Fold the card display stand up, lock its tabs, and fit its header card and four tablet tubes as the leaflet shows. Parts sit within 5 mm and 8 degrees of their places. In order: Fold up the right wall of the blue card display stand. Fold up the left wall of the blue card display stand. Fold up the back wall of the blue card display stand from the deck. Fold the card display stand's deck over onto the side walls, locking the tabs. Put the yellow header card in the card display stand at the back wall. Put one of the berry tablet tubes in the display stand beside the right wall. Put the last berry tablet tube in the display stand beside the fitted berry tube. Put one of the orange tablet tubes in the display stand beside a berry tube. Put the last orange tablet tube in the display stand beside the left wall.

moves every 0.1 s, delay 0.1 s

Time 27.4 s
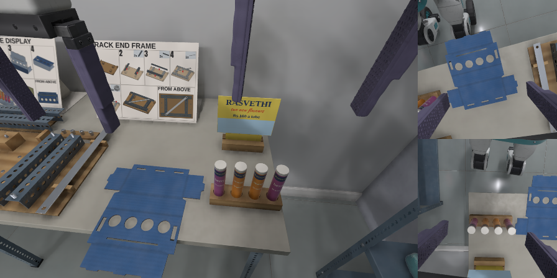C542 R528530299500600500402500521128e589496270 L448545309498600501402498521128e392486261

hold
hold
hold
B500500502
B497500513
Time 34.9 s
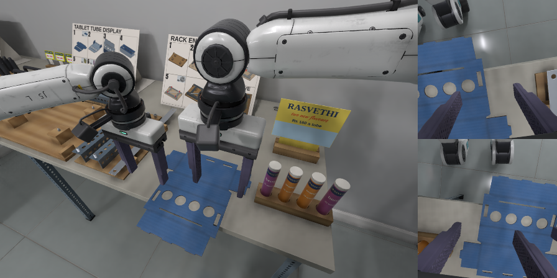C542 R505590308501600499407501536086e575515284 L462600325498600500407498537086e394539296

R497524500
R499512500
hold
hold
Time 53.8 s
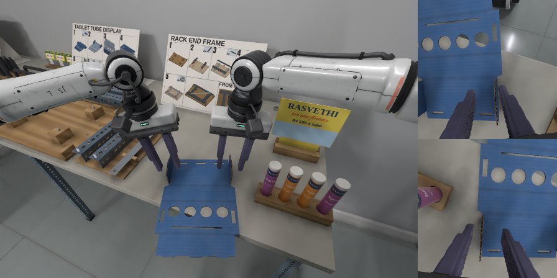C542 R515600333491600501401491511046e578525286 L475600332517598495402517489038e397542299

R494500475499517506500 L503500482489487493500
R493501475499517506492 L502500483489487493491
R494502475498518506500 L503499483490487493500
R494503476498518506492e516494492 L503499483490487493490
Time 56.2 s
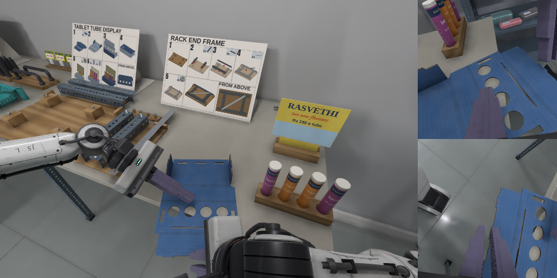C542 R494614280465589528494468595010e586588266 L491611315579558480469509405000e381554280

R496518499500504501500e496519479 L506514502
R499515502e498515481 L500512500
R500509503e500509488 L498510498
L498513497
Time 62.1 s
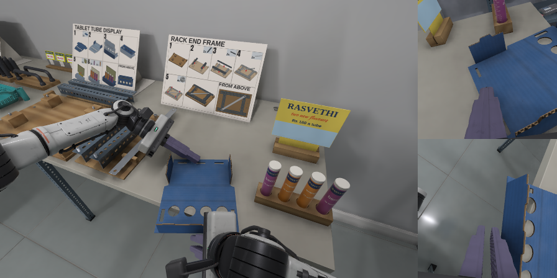C542 R493622293465585540501458591010e582600254 L492615353581555481470511405000e404563299

hold
hold
R500496502500499500500
R499489504
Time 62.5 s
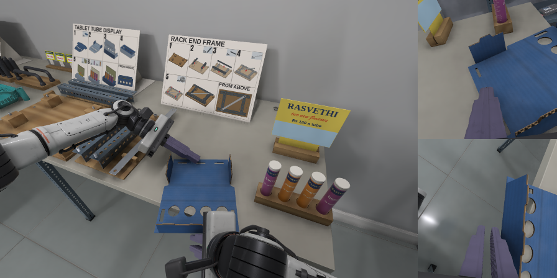C542 R493621294465585539500458591010e582600254 L492615353581555481470511405000e404562299

R499482505
R499476506
R499470511
R499468515e488485523
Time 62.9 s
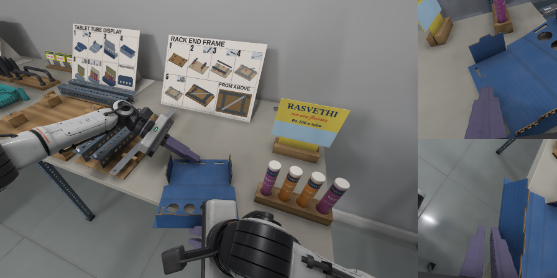C542 R493613295465585539500458591010e579598258 L492615353581555481470511405000e404563299

R499467520e489482524
R499468524
R500470529
R501474533
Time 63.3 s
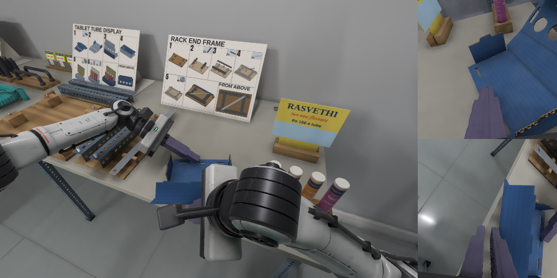C542 R492598302465585539500458591010e574591267 L492615353581555481470511405000e404562299

R501478536499500500500
R501482538498500500500
R501487539497500500500
R501491539497500500500e496479514
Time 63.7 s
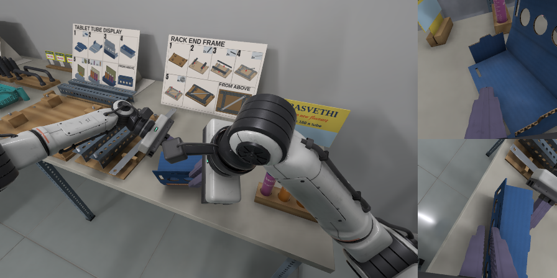C542 R492589317465586537499461592010e570583275 L492615353581555481470511405000e404563299

R501493538496500500500
R502494536494501500500
R501494530494501500500
R500494525494500500500
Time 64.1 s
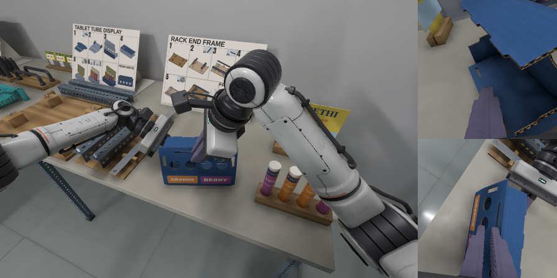C542 R493586333465589529499469595010e567574281 L492615353581555481470511405000e404563299

R500498520495500500500
R500501516497500500500
R500502510499500500500 L498521495
hold
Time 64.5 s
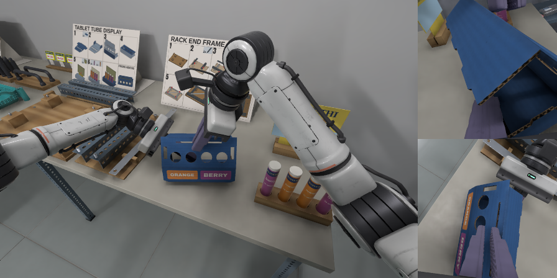C542 R493585340465591522499476597010e563567284 L492614353581555481470511405000e404562299

hold
hold
R499500502 L496522493
L495523492
R499500502
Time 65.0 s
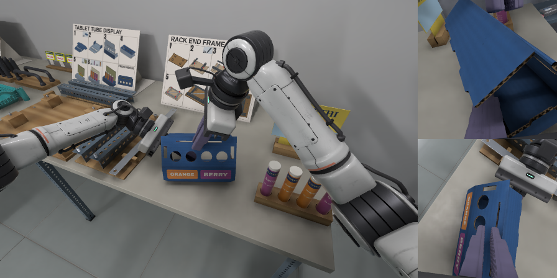C542 R492585340465591522499476597010e562567284 L492614353582555481471512405000e404563299

L495523492
L495523492498501505500
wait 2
R499500502 L495524492
R499499502
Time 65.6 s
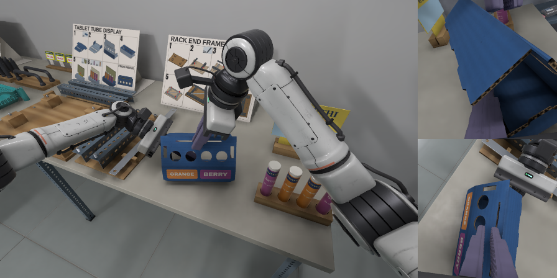C542 R492584340466591522499476597010e562567284 L492614353582554482471512405000e403563299

L495525491
hold
hold
L495526491
L495527491
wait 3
R499502498
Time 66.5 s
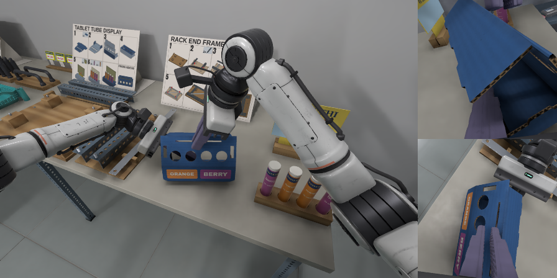C542 R492584340466591522499476597010e562567284 L492614353582554482471512405000e403563299

R499504494
R499506492
R499506492
R499507492
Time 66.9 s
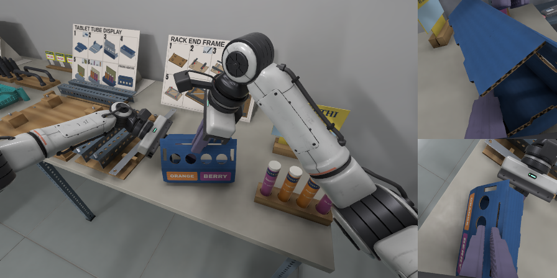C542 R492585337466591522499476597010e563569284 L492614353583554482472512405000e403563298

R500507492
R499504491
R499501488
R499499486e505504498
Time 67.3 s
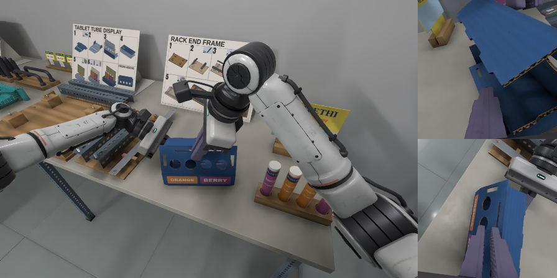C542 R492587333465591523499476597010e564572282 L492615353583554482472512405000e403563298

R500498486e509499500
R500496492499500500500e508494502
R500495499e505491504
hold
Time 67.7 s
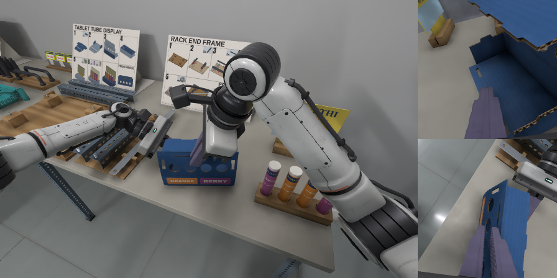C542 R492585327465591523499476597010e567572282 L492615353583554482472512405000e403563298

R500500502
hold
hold
hold
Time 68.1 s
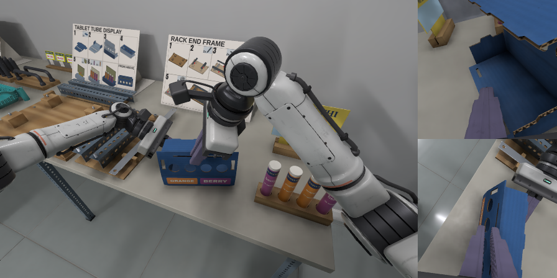C542 R492584327465591522499476597010e567570283 L492615353583554482472512405000e403563298

hold
hold
R500502503
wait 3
R500502507501501500500
R500502513502501500500
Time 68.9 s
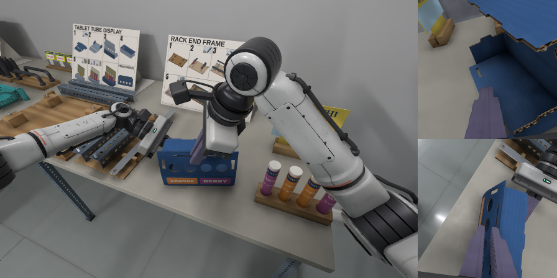C542 R492584328465591523499476597010e567570283 L492615353583554482472512405000e403563298

R500503515502500500500
R499503516502500500500
R499501517
R499500518
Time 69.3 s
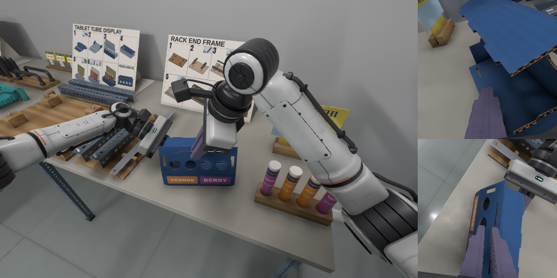C542 R492585334465590525500473596010e566569283 L492615353582554482472512405000e403563298

R500501518498500500500
R500502515497500500500
R500503509
hold
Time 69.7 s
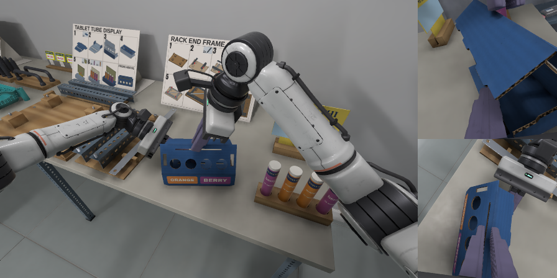C542 R492585339465591523500476597010e564566285 L492615353582554482471512405000e403563298

hold
R500503505 L496513498
R501504508499500500500 L497502504
R501505509498500500500 L496498516499497505500
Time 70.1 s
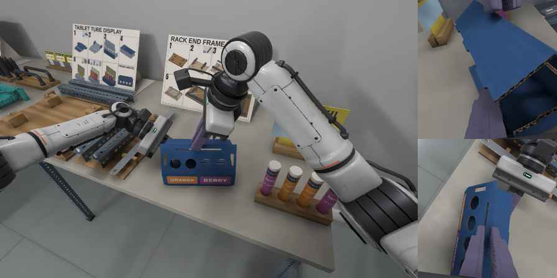C542 R492585340465591523500476597010e564565285 L492614352582554481471511405000e403563299

R501506509498500500500 L496496526499492503500
R500509511498500500497 L498495522494490502500
R500512513498500500509 L500497514489489502500
R500515514497500500500 L502499507487489502500
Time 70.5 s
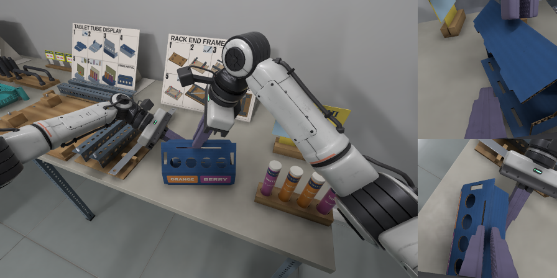C542 R492587344465592520500479598010e563564285 L491613360581557486479505402000e407561301

R500517513496500500500 L503501503486488503500
R500518511497500500500 L504502501486488503500
R500518508498500500500 L505501500487490502500
R500517505498501500500 L504501498492497501500
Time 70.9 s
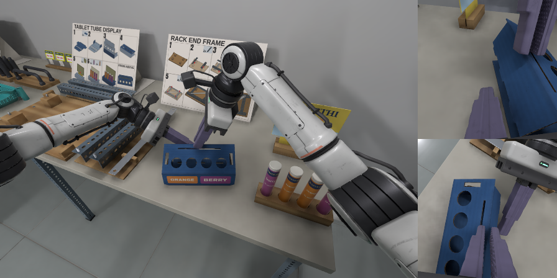C542 R492593350465592515499484599010e559562285 L492613362581557488497484401000e407560301

R500516503498501499500 L503501495497505500500
R500510501 L502501495
R500504500
hold
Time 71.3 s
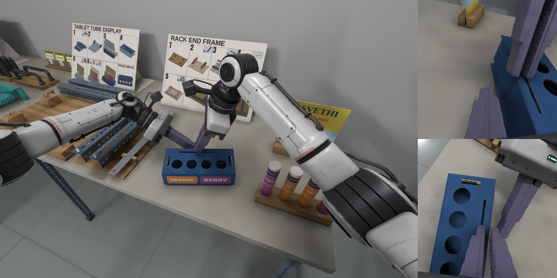C542 R492599351466593513500486599010e558563285 L493613360581557483496476403000e410560303

hold
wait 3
L500500499
hold
hold
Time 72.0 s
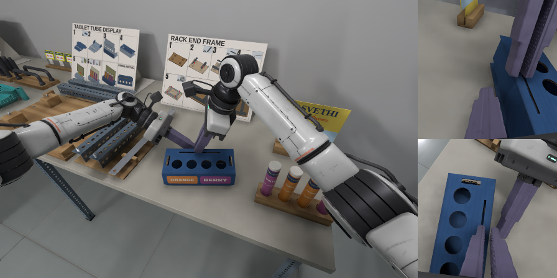C542 R492599351466593513500486599010e558563285 L493613360581557483496476403000e410560303

hold
R500502500500499500500 L500500496500502500500
R500503501 L500501492500504500500
R500504501 L500501491
R500504501 L500500492e493496498
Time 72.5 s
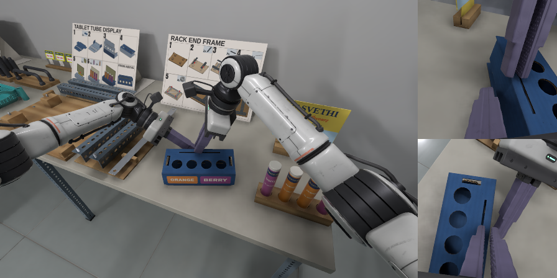C542 R492600351466593513499486599010e558563285 L493613359580557481493476403000e410560303

L499500494
R500503500 L500500496
R500503500
R500503500
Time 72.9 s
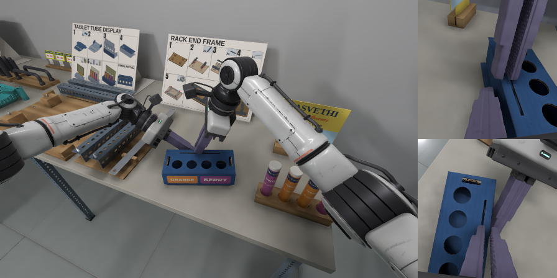C542 R492601352466593513499486599010e558563285 L493613356580557480493476403000e407559302

R500503500 L499500500
R500504500
R500505500
R500507499
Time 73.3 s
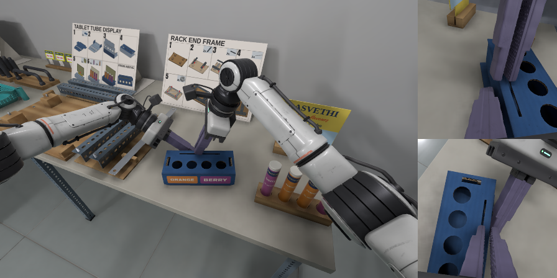C542 R492602352466593513499486599010e558564285 L493613356580557480493476403000e407559302

R500509498
R500510498
R501512497499500500500
R501514497
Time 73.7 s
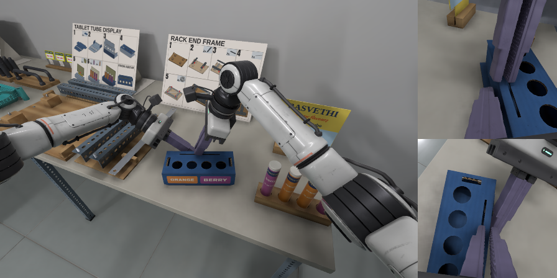C542 R492602352465593514499485599009e558565285 L493613356580557480493476403000e407559302

R501514497
R501515497
hold
hold
hold
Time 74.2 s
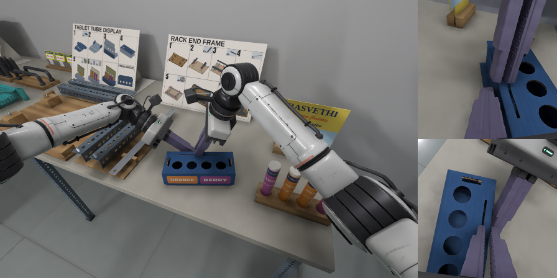C542 R492603352465592514499484599009e559565285 L493613356580557480493476403000e407559302

hold
hold
L500501502
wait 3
R502508497 L497497505
R503500498497501499507e502494502 L493493510501501500500
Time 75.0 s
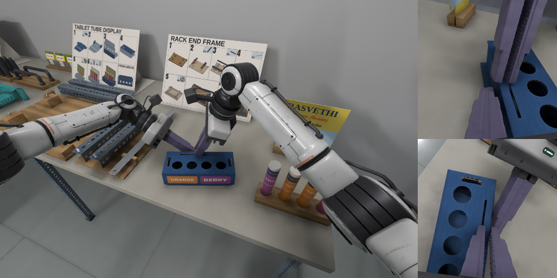C542 R492603352465592514499485599009e559565285 L493613356580557480493476403000e407559302

R508485500497502498500 L484485508506502499500
R514468501498504497513 L475478503512504498500
R517458501498505496500 L469474499515505498500
R519457503497505495517 L468473497515505498500
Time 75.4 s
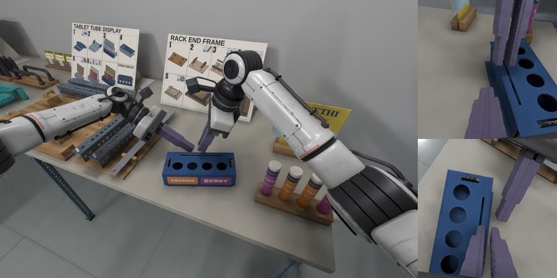C542 R496596351468594512502488599014e560560286 L486607358580558483489486402000e403556300

R521457503496506494500e501458508 L465474494513504498500
R521456502496506494509e502454506 L462474490511502498500
R521458502497506495500 L463476483507499498500
R519462502497505495500 L465480477502497499500
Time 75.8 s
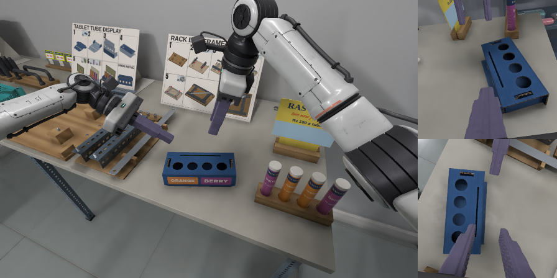C542 R505577353477597510510492599040e560543289 L471595355581558491484507401000e389551290

R514472501498504496500e497469499 L466483475500496500500
R509482501499503498500 L469484477500496500500
R506492501 L478488483
L487493490499499499500
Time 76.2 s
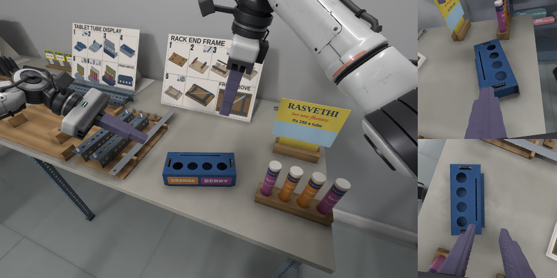C542 R511564353482598508516495599040e559530289 L456587345581558498491510401000e376545274

L493497495
hold
hold
hold
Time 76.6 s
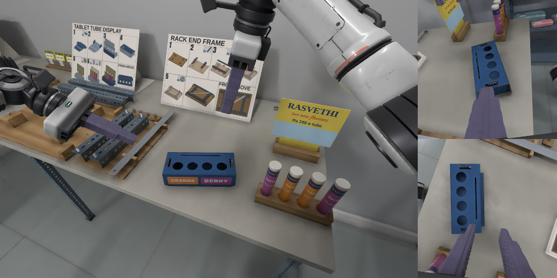C542 R512563353482598508517495598040e559530289 L452584342582558499492509401000e374543270

hold
hold
R500499499
hold
hold
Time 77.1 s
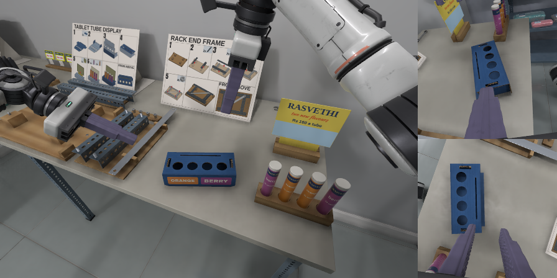C542 R512563353482598508517495598040e559530289 L452585342582558499492509401000e374544271

hold
B501500505
B505500518
R499500500 B510500536
R498501500 B514501551
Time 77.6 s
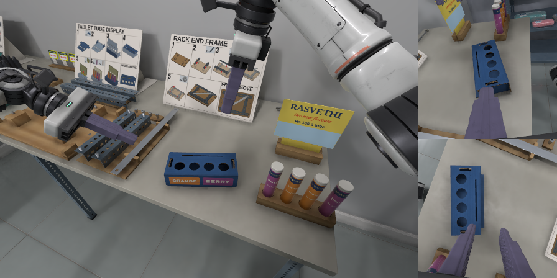C542 R512563353482598508517495598040e559530289 L452584342582558499492509401000e374544271

R498501500 L498501500 B516501558
B516501556
B514500547
L501500500 B509500532
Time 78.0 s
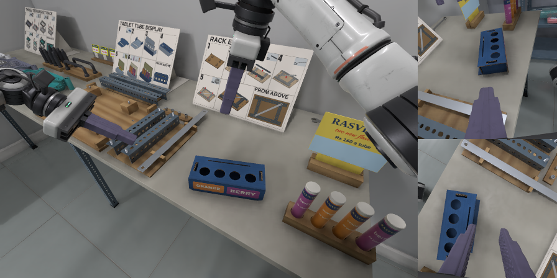C542 R511563353482598508517495599040e558530290 L452585342582558499492509401000e373543269

B503500514
R502499499 L502499500
R502499500500500500500
hold
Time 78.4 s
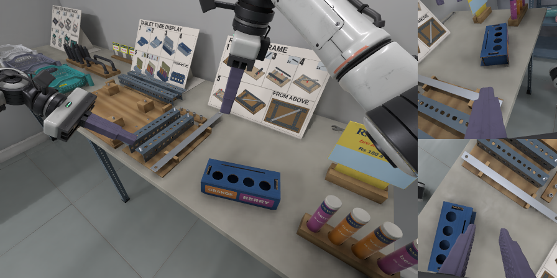C542 R511563353483598508517495598040e559530289 L452585342582557499492509401000e374544271

hold
hold
hold
R507500498500501500500
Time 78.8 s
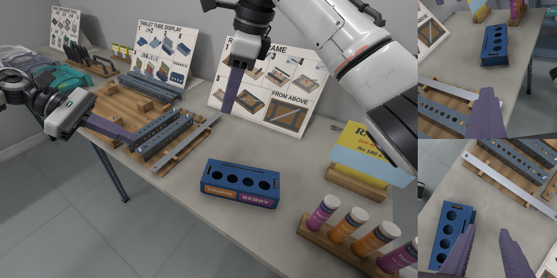C542 R512563353483598508517495599040e558530289 L452585342582558499492509401000e374544271

R517500496499502499500e519501499
R531499494499504499500e529501500
R541498491499505498505e540501496
R547499489498506498500e544497493
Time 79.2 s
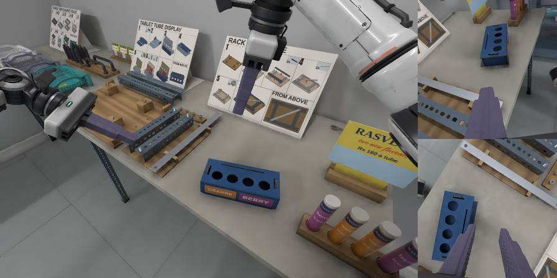C542 R521563351484598508521495598040e566531289 L452585342582558499492509401000e374544271

R550499489497507498500e544489489
R550499489497507498500e542486486
R549498489498506498503e540484483
R549498488498506498500e537482481
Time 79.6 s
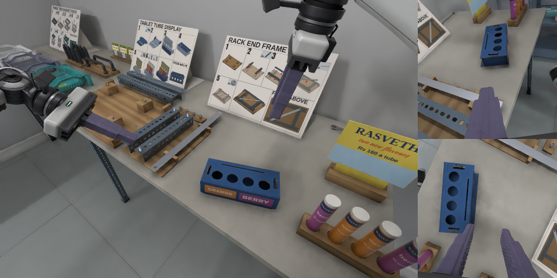C542 R546562346489599506531497595048e590525283 L452584342582558499492509401000e374544271

R550498487497507498500e533484480
R550498488497507498500e528490482
R549498489498506497504e525493482
R549497488498506497500e523491481
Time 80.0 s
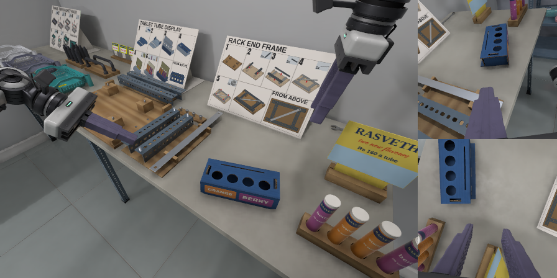C542 R568562342493600504541499591052e604520274 L452585342582558499492509401000e374544271

R549497488498507497504e520492482
R549498488498507498500e518496485
R549499488498506498500e517500486
R547499488498506497500e515501486
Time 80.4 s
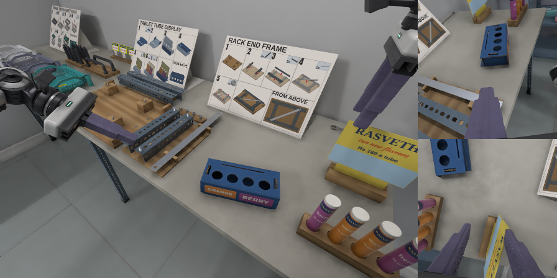C542 R590561337496600502550500587056e613519267 L452585342582558499492509401000e374544271

R543498489498506497500e511499488
R533499492498505498500
R521500495499503499500
R510500498
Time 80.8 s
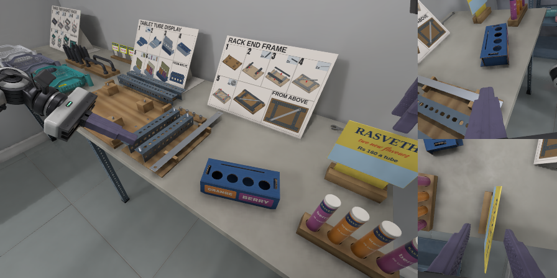C542 R604560333499600500556501583056e617519263 L452584342582558499492509401000e374544271

hold
hold
hold
hold
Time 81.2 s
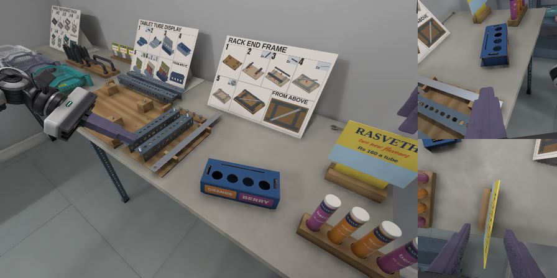C542 R605560333499600500556500583056e617519262 L452584342582558499492509401000e374544271

R502509502499500500493
R504519503498501501474
R504528503
R503531502499500501462
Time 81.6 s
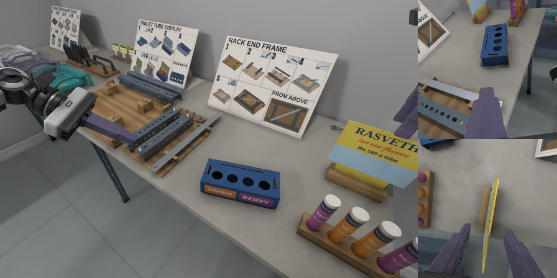C542 R606566334498600498557503582056e617520263 L452584342582558499492509401000e374544271

R502528501
R501521500
R500510499
R500503500
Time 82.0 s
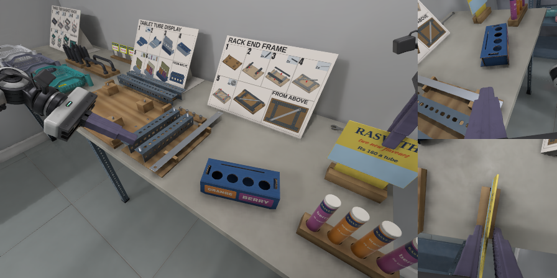C542 R607577334498600497556504583018e619526263 L452584342582558499492509401000e374544271

hold
R500500500500500500482
hold
hold
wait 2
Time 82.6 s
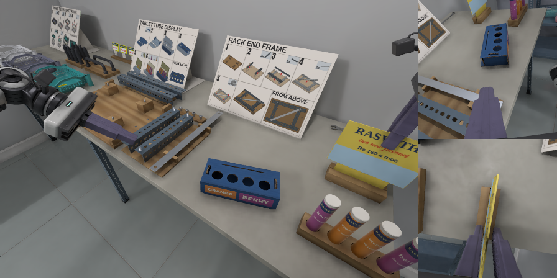C542 R607577334498600497556503583005e619527263 L452584342582558499492509401000e374544271

hold
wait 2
R500492501
R500482501
R497468501e492480505
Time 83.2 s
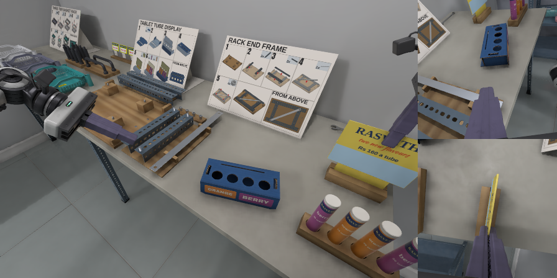C542 R607576334498600497556504583001e618526263 L452584342582558499492509401000e374544271

R492460501500499499500e488477507
R475469502500497499500e487481507
R457486503500495499500e487485508
R449497504500493498500e486491509
